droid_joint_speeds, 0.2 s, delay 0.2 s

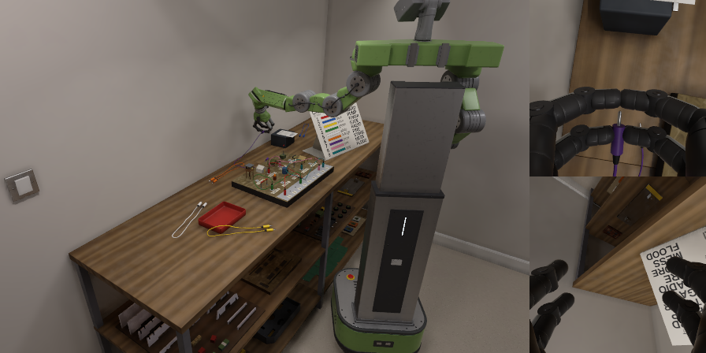R joints -11 -40 71 94 34 -108 -54, 499 -115 226, 57 10 -82, -17 99 0, 90, tips 18 -53 147, 18 53 147, -18 53 147, -18 -53 147. L joints 56 44 28 19 56 -105 45, 510 654 151, 36 -15 -92, -38 -92 0, 0, tips 18 7 129, 18 -4 129, -18 -10 129, -18 12 130. Torso joints 818. Base. Camera -1530 496 921, 88 7 -47, 8 -100 0

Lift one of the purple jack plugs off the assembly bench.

[0.00, -0.01, 0.00, 0.01, 0.00, 0.00, 0.00, 0.28, 0.000, 0.000, 0.000, 0.000, 0.000, 0.000, 0.000, 0.000, 0.000, 0.000, 0.000, 0.000, 0.00, -0.02, 0.02, 0.00, 0.01, -0.01, 0.01, 1.00, 0.000, 0.000, 0.000, 0.000, 0.000, 0.000, 0.000, 0.000, 0.000, 0.000, 0.000, 0.000, -0.001, 0.000, 0.000, 0.00]
